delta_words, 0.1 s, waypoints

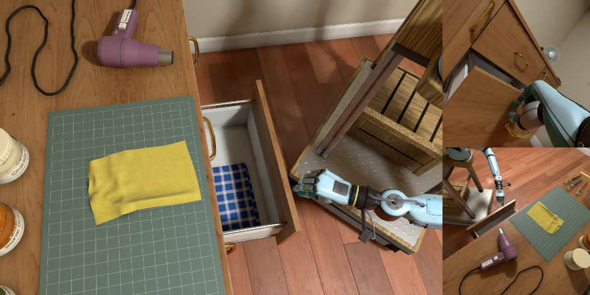R 268 905 293, -60 77 23, -72 -64 27, 1, tips 15 35 125, 16 58 125, 6 44 75, -10 40 66, -22 39 60. Camera 1425, 4 90 42, 100 -5 0

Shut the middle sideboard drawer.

R right 1 tipaway 0 close 1t500500500i501500501m500501500r500501500l500500500
